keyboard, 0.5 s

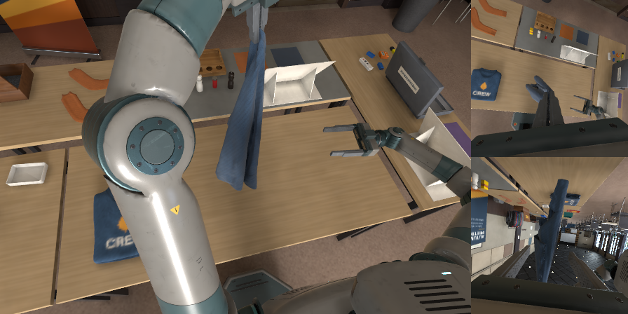R 425 786 539, -100 5 -7, 7 0 -100, 100. L 72 348 520, 13 94 31, 82 -28 51, 3. Base. Camera 1253, 6 86 50, 100 -7 0

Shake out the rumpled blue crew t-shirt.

R> a27 f18 s10 L> a29 f7 s3 i5 e11 j9
